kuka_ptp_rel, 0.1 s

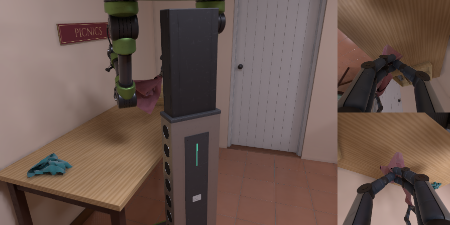R joints -4 12 125 2 -88 -155, 565 -145 371, 17 30 -94, -97 24 -9, 0, tips 0 -6 143, 12 6 145, -12 6 145. L joints -6 12 124 -1 -88 -153, 564 131 369, 17 -30 -94, 96 25 9, 0, tips 0 6 144, 12 -4 147, -12 0 145. Torso joints 788. Base. Camera -1060 515 726, 86 -37 -34, -41 -91 -3

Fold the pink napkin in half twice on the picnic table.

R: PTP_REL {A1 0.98, A2 0.68, A3 -1.87, A4 0.75, A5 1.16, A6 -0.77}
L: PTP_REL {A1 -0.98, A2 1.05, A3 -2.07, A4 -1.04, A5 1.07, A6 0.43}
